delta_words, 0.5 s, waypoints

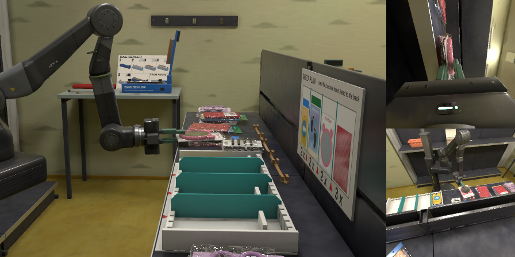R -37 321 1347, 99 -1 12, -1 -100 0, 15. Base. Camera 342, 0 22 98, 100 0 0

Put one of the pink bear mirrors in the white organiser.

R up 13 near 1 tipaway 0 close 4 B500500500
